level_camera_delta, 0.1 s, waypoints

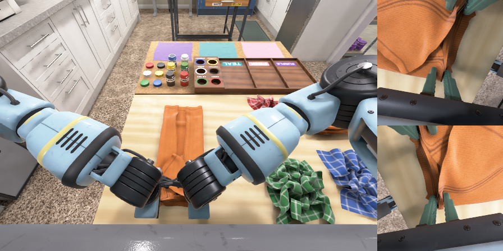R 23 498 102, 0 100 7, 0 -7 100, 16. L -96 498 103, 0 100 7, 0 7 -100, 16. Base. Head 0 53. Camera 1274, 0 80 61, 100 0 0

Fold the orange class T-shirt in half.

R502503506500500500493 L500502506500499500492 B500500500 E500501
